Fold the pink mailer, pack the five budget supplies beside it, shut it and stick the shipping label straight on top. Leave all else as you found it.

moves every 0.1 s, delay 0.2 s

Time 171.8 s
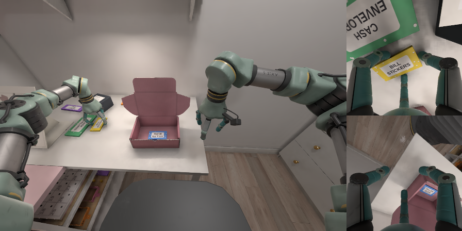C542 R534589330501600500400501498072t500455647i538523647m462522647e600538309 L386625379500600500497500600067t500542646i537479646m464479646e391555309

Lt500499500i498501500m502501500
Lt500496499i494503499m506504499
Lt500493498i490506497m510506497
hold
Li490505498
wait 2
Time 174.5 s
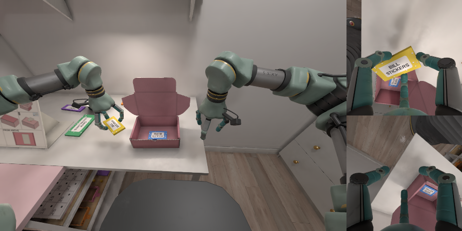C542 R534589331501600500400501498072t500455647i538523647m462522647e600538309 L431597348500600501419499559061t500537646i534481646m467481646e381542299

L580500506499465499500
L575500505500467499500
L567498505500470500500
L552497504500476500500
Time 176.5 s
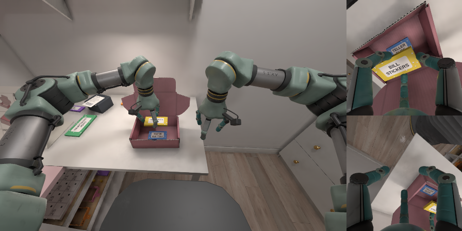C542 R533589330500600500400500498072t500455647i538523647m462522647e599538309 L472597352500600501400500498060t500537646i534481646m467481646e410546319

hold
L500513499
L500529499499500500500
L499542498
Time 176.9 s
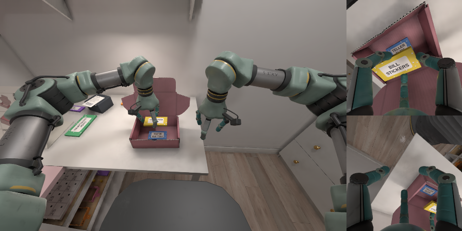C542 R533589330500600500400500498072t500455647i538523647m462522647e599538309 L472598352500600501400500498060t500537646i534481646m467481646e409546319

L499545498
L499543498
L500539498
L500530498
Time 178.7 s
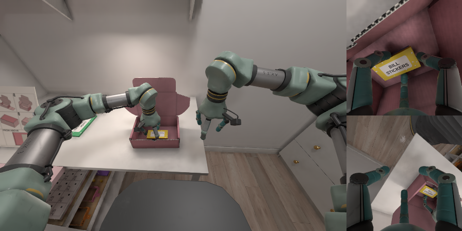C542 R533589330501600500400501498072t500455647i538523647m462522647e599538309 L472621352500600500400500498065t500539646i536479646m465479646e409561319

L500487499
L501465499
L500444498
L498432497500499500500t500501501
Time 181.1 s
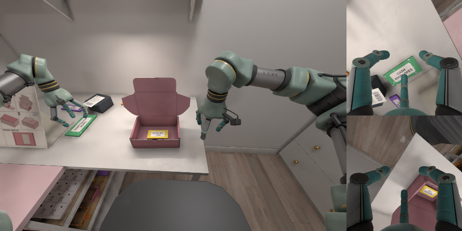C542 R534589331501600500400501498072t500455647i538523647m462522647e600538309 L377597354516598488483491402073t500545647i538478646m461478646e373547291

L498498500
hold
hold
hold
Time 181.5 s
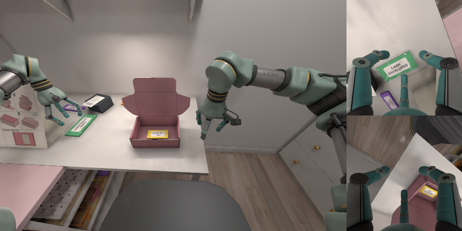C542 R534589330501600500400501498072t500455647i538523647m462522647e600538309 L371597356518598488492489401073t500545647i538478646m461478646e376546294

hold
hold
L503498498
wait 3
L490513508504500506500t500504500i504498500m496498500
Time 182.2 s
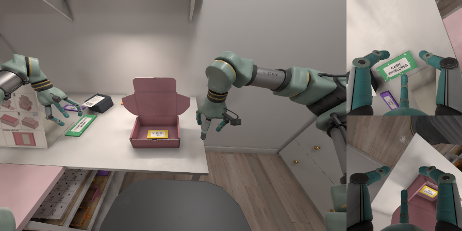C542 R534589330501600500400501498072t500455647i538523647m462522647e600538309 L371597356517598488492489401073t500545647i538478646m461478646e376547294

L480529516508501512500t500512500i511494500m489493500
L475543521510502515500t500516500i514492500m486492500
L477547519509502513500m489493500
L485546512507501509500
L493544506i503498500
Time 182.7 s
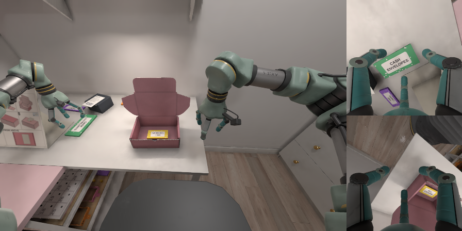C542 R534589331501600500400501498072t500455647i538523647m462522647e600538309 L365605360508600494491495401093t500555647i547473647m453473647e376551295

L499537501
L501528500
L501516499
hold
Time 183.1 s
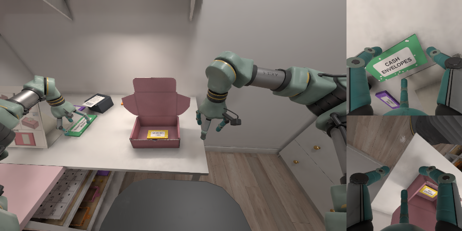C542 R534589330501600500400501498072t500455647i538523647m462522647e600538309 L361622364500600500491500400106t500561647i553469647m447469647e376560295

hold
hold
hold
Lt500493500i496502500m504503500
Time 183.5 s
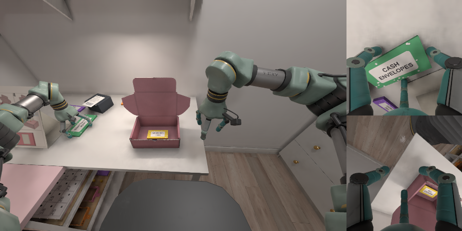C542 R534589330501600500400501498072t500455647i538523647m462522647e600538309 L361625364500600500491500400106t500561647i553469647m447469647e377561295

hold
Li496502500m504503500
Lt500503500i496503500m505503500
Li496503500
Li499501500m501500500
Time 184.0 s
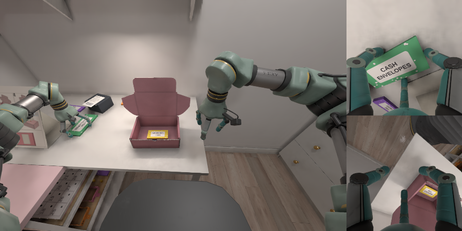C542 R534589330501600500400501498072t500455647i538523647m462522647e600538309 L361625364500600500491500400097t500555647i550471647m450472646e377561295

Lt500497500i494502500m505502500
Lt500492500i490505500m510505500
Lt500492500i489506500m512506500
Li489505500
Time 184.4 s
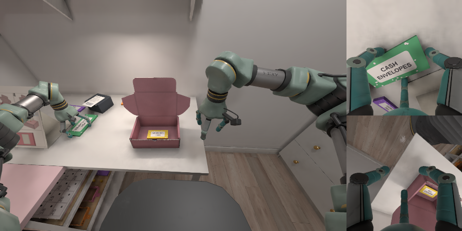C542 R534589330501600500400501498072t500455647i538523647m462522647e600538309 L361625364500600500491500400097t500557647i549473647m451473646e377561295

hold
hold
Lm511504500
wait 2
L504487495
L509475491
L515461483500501500500
L521453476500502500500
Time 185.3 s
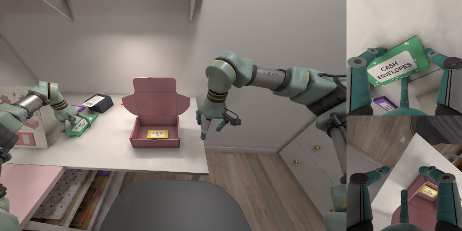C542 R534589330501600500400501498072t500455647i538523647m462522647e600538309 L362624364500600500491500400094t500556647i548474647m452474647e376561294

L530449470500507500500
L540450469500512500500
L550457470500521500500
L557465472499530500500
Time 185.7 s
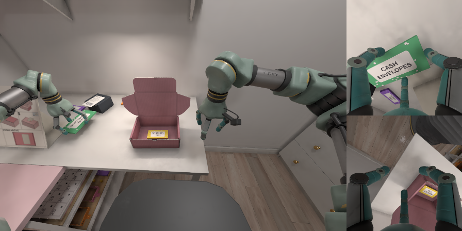C542 R534589330501600500400501498072t500455647i538523647m462522647e600538309 L369609356499600500487500401094t500556647i548474647m452474647e370555287

L562477475499538500500
L566486479499544500500
L570492483499546499500i489503500
L572494486499545499500e513493520
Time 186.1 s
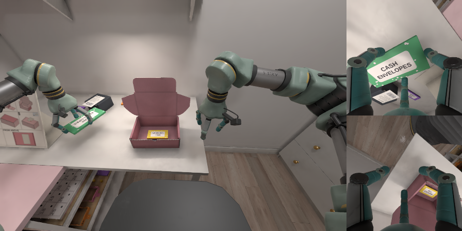C542 R534589331501600500400501498072t500455647i538523647m462522647e600538309 L387598348499600501454500411094t500555647i548474647m452474647e366550281

L573496491499541499500e519493528
L573498496499537500500
L573499500500533500500
L573499503500530500500
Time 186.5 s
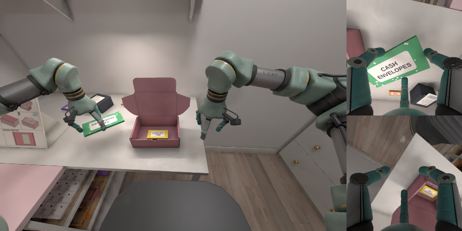C542 R534589331501600500400501498072t500455647i538523647m462522647e600538309 L411597344499600500417499445094t500555647i548473647m452474647e370548286

L573499505500526499500
L574498507500523499500
L577497510500518499500i489503500
L578497512500515500500m512503500
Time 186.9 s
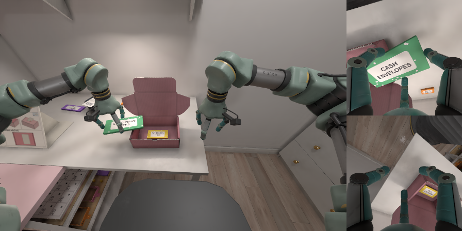C542 R534589331501600500400501498072t500455647i538523647m462522647e600538309 L435597345499600500403499477094t500555647i548473647m452474647e380547299

L574497512500511500500
L565498511500509500500m512503499
L549499509500506499500i488504499
L533499506501504499500
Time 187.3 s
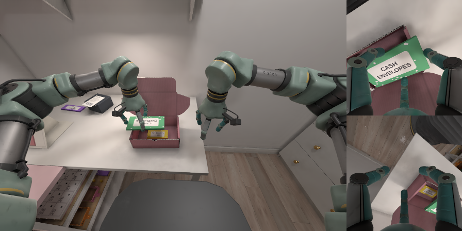C542 R533589330501600500400501498072t500455647i538523647m462522647e599538309 L460597349499600500400499494094t500555647i548473647m452473647e398545313

L517499502
L507499500
Li488503500
hold
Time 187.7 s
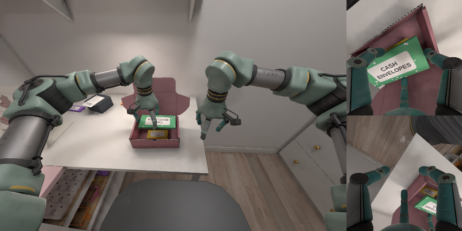C542 R533589330501600500400501498072t500455647i538523647m462522647e599538309 L471597352499600500400499498093t500555647i548473647m452473647e409545319

hold
hold
hold
L498498499
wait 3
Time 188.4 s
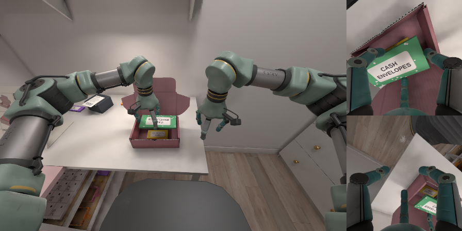C542 R533589330500600500400500498072t500455647i538523647m462522647e599538309 L471597352500600500400500498094t500555647i548473647m452473647e409545319

hold
L499517499
L499536499
L498552498
L499553499i488503499
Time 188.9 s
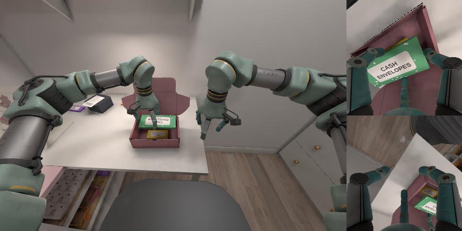C542 R533589330500600500400500498072t500455647i538523647m462522647e599538309 L471598352500600500400500498094t500554647i548473647m452473647e409546319

L499543499
L500530498
L500516498
hold
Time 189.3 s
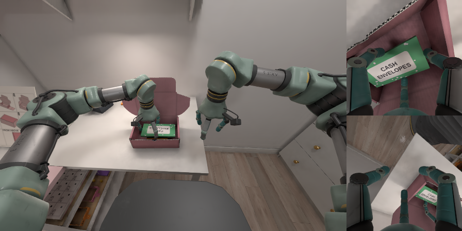C542 R534589330501600500400501498072t500455647i538523647m462522647e599538309 L470615352499600500400499498093t500554647i548473647m452473647e408557319

hold
Lt500497500m512503500
hold
hold
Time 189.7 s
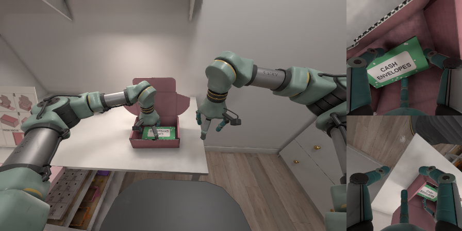C542 R533589330501600500400501498072t500455647i538523647m462522647e599538309 L470619352500600500400500498094t500554647i548473647m452473647e408560319

L500498499t500498500i494502500m506501500
Lt500499500i500500501m501500500
L501497499t500502500i501499500m499499500
Lt500503500i502499500m498499500
L501498499t500505500i503498500m497498500
Li503498500m497498500
Lt500503500m497498500
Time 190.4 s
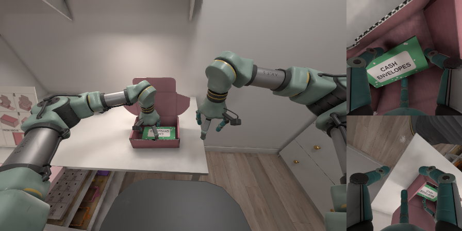C542 R533589330501600500400501498072t500455647i538523647m462522647e599538309 L471619352500600500400500498098t500557647i550472647m450472647e408560319

hold
R507490496500501500500 L500486499m499499500
R518474491500502500500 L500463498
R530459486500503500500 L496442497500499500500
R538451483500503500500 L487433493500498500500
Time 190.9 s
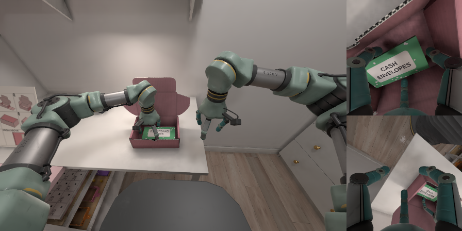C542 R535588330501600500400501498072t500455647i538523647m462522647e601537307 L471617352500600500400500498105t500560647i553470647m447470647e408557319

R538451482500503500500 L471441487499496500500
R535454483500503500500 L451458479499494500500
R527463486 L436472472499492500500
R519473490 L429480468500491500500
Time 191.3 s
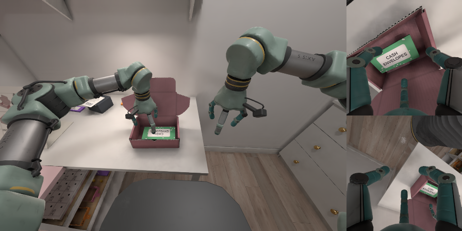C542 R545575326500600500400500502072t500455647i538523647m462522647e608529300 L467599350500600500400500496105t500560647i553470647m447470647e405547317

R510484493499501500500 L428482464500490500500
R505491496 L429484460500490500500
L431485456499490500500
L435486451499490500500
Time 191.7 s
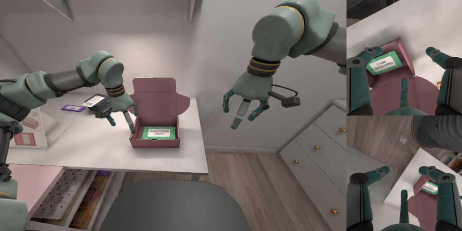C542 R553565322500600500400500503072t500455647i538523647m462522647e614524293 L445591341500600500401500487105t500560647i553470647m447470647e386543304

L437487448499489501500
L438487447500489501500
L441487450500490501500
L447488454500491500500
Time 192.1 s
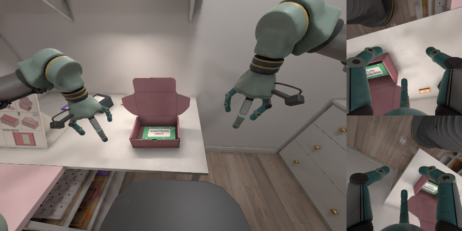C542 R553564322500600500400500504072t500455647i538523647m462522647e614523293 L423586325500600500403500475105t500560647i553470647m447470647e368543283

L458490463499493500500
L470493474499494501500
L482495484
hold
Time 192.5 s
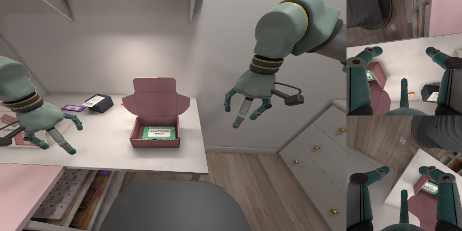C542 R553564322500600500400500504072t500455647i538523647m462522647e614523293 L403583309501600501407501464105t500560647i553470647m447470647e357546258

hold
L500498499500500500500
hold
hold
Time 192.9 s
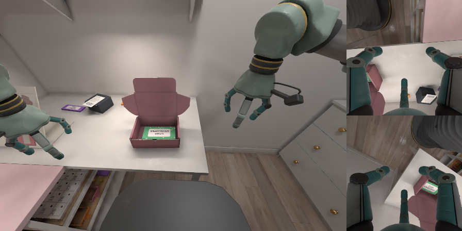C542 R553564322500600500400500504072t500455647i538523647m462522647e614523293 L399582306500600500408500462105t500560647i553470647m447470647e357547256

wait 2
L502499499
hold
L502498499
hold
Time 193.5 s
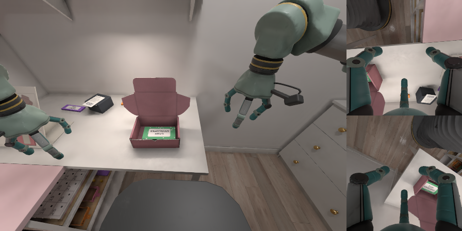C542 R553564322500600500400500504072t500455647i538523647m462522647e614523293 L399582306500600500408500461105t500560647i553470647m447470647e357547256

L501498499
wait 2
Rt500498500i502501500m498501500
Rt500489503i510505502m490506502
Rt500480503i522512502m479512502
Rt500469501i525514501m475514501
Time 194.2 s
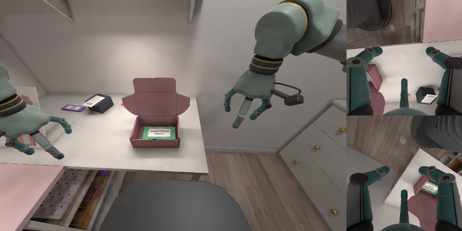C542 R553564322500600500400500504074t500454647i539523647m461522647e614523293 L400582306500600500408500461105t500560647i553470647m447470647e357547256

Rt500474498i524514498m476514498
hold
Rt500492498
hold
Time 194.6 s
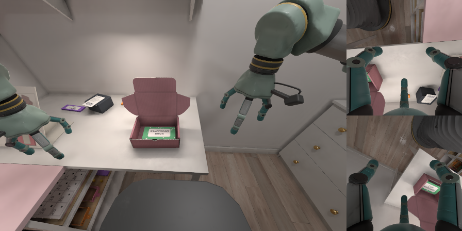C542 R553564322500600500400500504138t500423648i566538648m434538648e614523293 L400582306500600500408500461105t500560647i553470647m447470647e357547256

Rt500499499
B500500502
B500502509
B501504520
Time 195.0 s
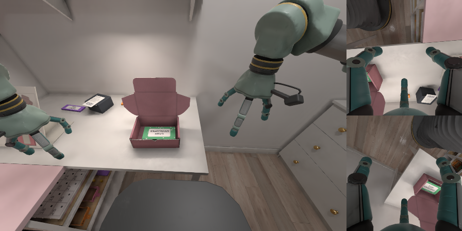C542 R553564322500600500400500504142t500418647i571541647m429541647e614523293 L400582306500600500408500461105t500560647i553470647m447470647e357547256

B501507532
B501509542
B501511552
B501512560
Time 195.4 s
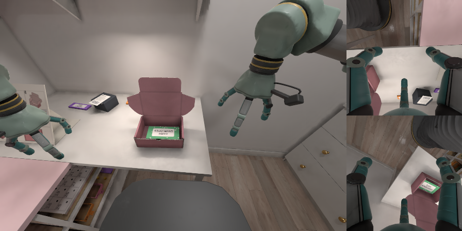C542 R553564322500600500400500504142t500418646i571541647m429541647e614523293 L399582306500600500408500461105t500560647i553470647m447470647e356547256

B501514568
B502516574
B502517580
B502517583
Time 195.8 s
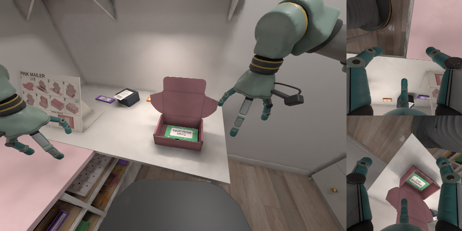C542 R553564322500600500400500504142t500418646i571541647m429541647e614523293 L400582306500600500408500461105t500560647i553470647m447470647e356547256

B501517585
B501518586
B501518585
B502517582
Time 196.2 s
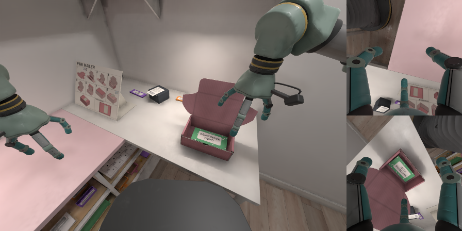C542 R553564322500600499400500504142t500418646i571541647m429541647e614523293 L400582306500600500408500461105t500560647i553470647m447470647e357547256

B501516578
B501515573
B501514566
B502512557
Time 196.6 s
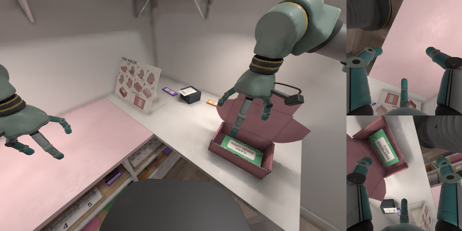C542 R553564322500600499400500504142t500418646i571541647m429541647e612523296 L400582306500600500408500461105t500560647i553470647m447470647e355547252

B501510548
B501508539
B501506529
B501503517
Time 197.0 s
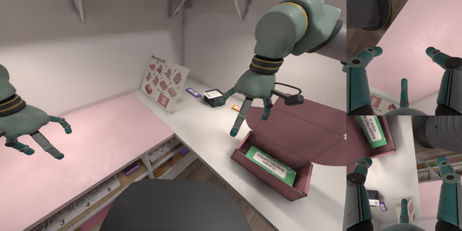C542 R553564322500600500400500504142t500418646i571541647m429541647e615523293 L400582306500600500408500461105t500560647i553470647m447470647e357547256

B500501508
B501499508
B504498516
B507496527
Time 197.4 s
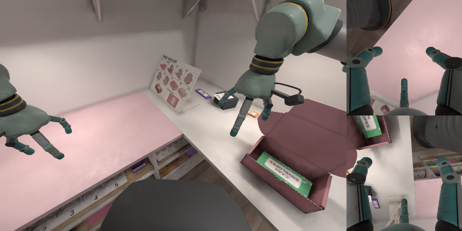C542 R553564322500600500400500504142t500418646i571541647m429541647e615523293 L400582306500600500408500461105t500560647i553470647m447470647e357547256

B510495539
B512494549
B515494558
B517493566
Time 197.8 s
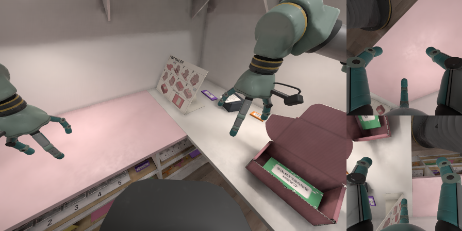C542 R553564323500600500400500504142t500418646i571541647m429541647e613523296 L400582306500600500408500461105t500560647i553470647m447470647e356547255

B518492573
B519491578
B520491582
B521491584
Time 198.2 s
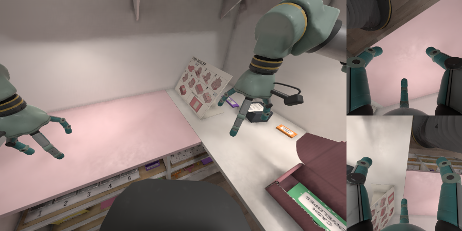C542 R553564322500600500400500504142t500418646i571541647m429541647e613523297 L400582306500600500408500461105t500560647i553470647m447470647e356547253

B522491585
B522491584
B521491582
B519492578
